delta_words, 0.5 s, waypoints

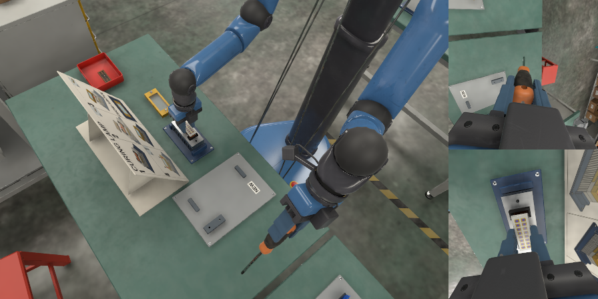R -78 918 590, 0 100 1, -79 1 -62, 25. L 146 615 161, -38 87 -32, -82 -47 -32, 31. Base. Camera 1824, 5 88 48, 100 -5 0

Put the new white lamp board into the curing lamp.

R down 4 away 1 close 2 L right 0 tipaway 0 close 30 B500500500
